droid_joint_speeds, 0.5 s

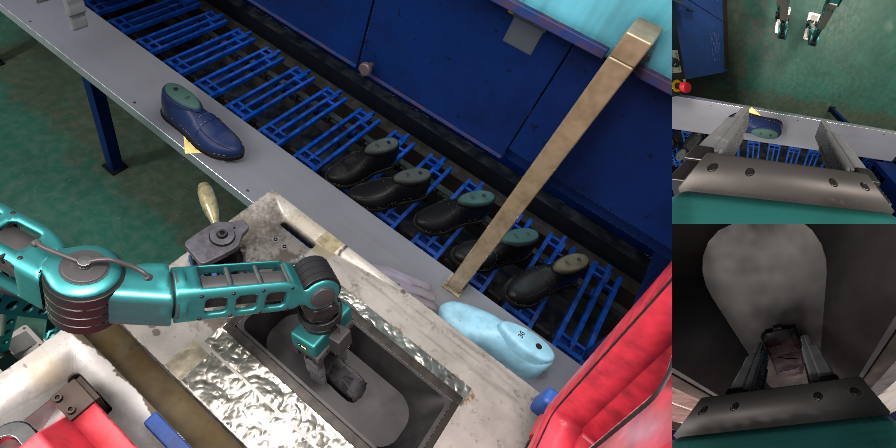R joints 82 80 -95 46 -99 70 -120, 351 -768 68, 0 -33 -94, 100 0 0, 47. L joints 116 2 -79 72 -68 108 -104, 407 -47 353, 0 0 -100, 0 100 0, 94. Torso joints 176. Camera 24 -863 860, 57 27 -78, 61 -77 18

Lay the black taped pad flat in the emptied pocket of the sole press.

[0.01, 0.00, 0.00, 0.01, -0.01, 0.01, 0.00, 0.29, 0.00, 0.00, 0.00, 0.00, 0.00, 0.00, 0.00, 0.00, 0.000]
